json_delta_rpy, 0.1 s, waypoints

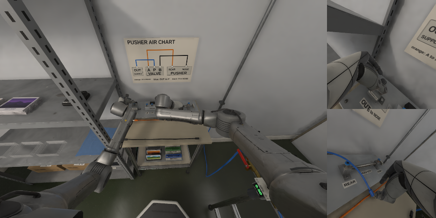R 706 -61 79, 10 -9 -99, 57 -81 13, 13, tips 15 30 134, 16 72 135, 7 47 80, -11 43 71. L 788 288 118, 69 -45 -56, -53 -85 2, 5, tips 17 -35 122, 19 -66 124, 7 -47 80, -11 -44 71. Base. Head 3 44. Camera 139 5 669, 71 4 -70, 5 -100 0

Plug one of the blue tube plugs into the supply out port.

{"right": {"position": {"x": 1.6, "y": 0.0, "z": -24.1}, "rotation": {"roll": 4.8, "pitch": -1.0, "yaw": -6.9}, "thumb": {"thumb_x": 0.1, "thumb_y": 0.1, "thumb_z": 0.0}, "index": {"index_x": -0.4, "index_y": -0.2, "index_z": -0.3}, "middle": {"middle_x": -0.1, "middle_y": -0.1, "middle_z": 0.0}, "ring": {"ring_x": 0.0, "ring_y": 0.0, "ring_z": 0.1}}, "left": {"position": {"x": 0.1, "y": 0.5, "z": -0.1}, "rotation": {"roll": 0.8, "pitch": 0.3, "yaw": 0.1}, "thumb": {"thumb_x": 0.2, "thumb_y": 0.0, "thumb_z": 0.2}, "index": {"index_x": 0.1, "index_y": 0.6, "index_z": 0.3}, "middle": {"middle_x": 0.0, "middle_y": 0.0, "middle_z": -0.5}, "ring": {"ring_x": 0.0, "ring_y": -0.9, "ring_z": -0.7}}, "base": {"forward": 0.5, "left": -0.1, "turn_left": 0.0}, "head": {"pan": -0.7, "tilt": -0.8}}
